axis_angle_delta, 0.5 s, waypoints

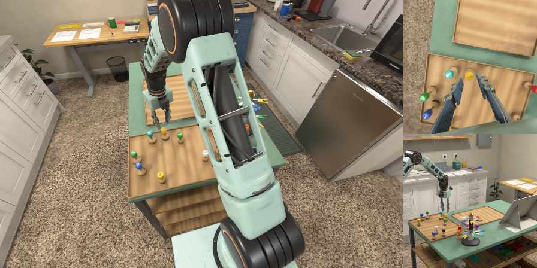R 579 139 123, 9 4 -100, 43 -90 0, 40. Base. Head -15 50. Camera -6 115 703, 62 -17 -77, -26 -97 0

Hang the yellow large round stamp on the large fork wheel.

position: 0.4 0.5 -4.3; rotation: -0.10 -0.75 -0.66 0.8
base: 0.0 0.0 0.0
head: 0.1 0.0
